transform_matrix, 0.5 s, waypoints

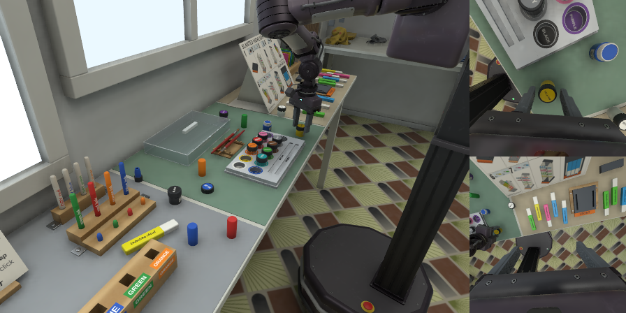R 406 -180 358, 0 0 -100, 11 -99 0, 110. L 341 114 37, 0 0 -100, 96 -29 0, 48. Base. Camera -118 1073 529, 53 -67 -52, -77 -64 4
right matrix: 0.994 0.110 0.002 0.406 0.110 -0.994 -0.002 -0.180 0.001 0.002 -1.000 0.358; gripper: 0.110
left matrix: 0.292 0.956 -0.003 0.341 0.956 -0.292 0.003 0.114 0.002 -0.004 -1.000 0.037; gripper: 0.048
base: 0.000 0.000 0.000

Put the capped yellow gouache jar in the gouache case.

right matrix: 0.994 0.110 0.002 0.406 0.110 -0.994 -0.003 -0.180 0.002 0.003 -1.000 0.358
left matrix: 0.292 0.956 -0.004 0.341 0.956 -0.292 -0.005 0.114 -0.006 -0.002 -1.000 0.037; gripper: 0.029
